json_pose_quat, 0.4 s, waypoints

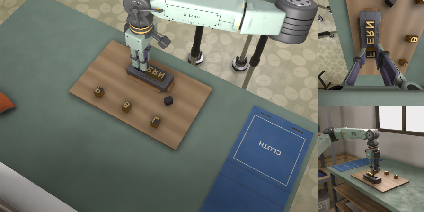R 571 -297 88, 0 0 -100, 94 -35 0, 23. Camera 1175 -147 926, -48 -8 -88, -18 98 1
{"arm": {"position": [0.571, -0.297, 0.088], "rotation": [0.000, 0.821, 0.571, 0.000], "gripper": 0.023}}

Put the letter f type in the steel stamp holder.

{"arm": {"position": [0.570, -0.297, 0.078], "rotation": [0.000, 0.820, 0.572, 0.000], "gripper": 0.019}}
